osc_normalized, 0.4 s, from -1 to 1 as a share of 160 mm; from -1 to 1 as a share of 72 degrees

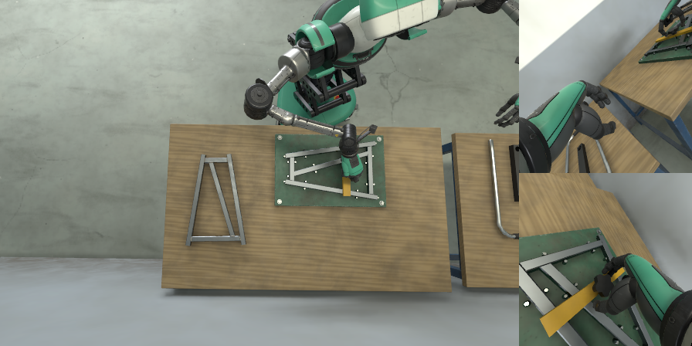R 524 -227 76, -2 -3 -100, 100 8 -2, 58, tips 14 10 125, 23 83 125, 7 83 125, -10 41 63, -22 40 57. L 584 357 170, 27 -33 -91, -58 70 -42, 36, tips 15 -21 124, 23 -72 126, 6 -73 126, -10 -41 66, -21 -40 59. Base. Camera 527 -625 1200, -11 5 -99, 40 92 0

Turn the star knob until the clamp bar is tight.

[0.004, -0.009, -0.002, 0.007, 0.005, 0.554, -0.20, 0.006, -0.001, 0.000, 0.000, 0.000, 0.000, 0.000, 0.000, 0.000, 0.000, 0.000, 0.008, -0.003, 0.000, 0.007, 0.000, 0.000, 0.000, 0.000, 0.000, 0.000, 0.24, 0.000, 0.000, 0.000, 0.000, 0.000, 0.000, 0.000, 0.000, 0.000, 0.000, 0.000, 0.000, 0.000, 0.000, 0.000, 0.000, 0.000, 0.000]
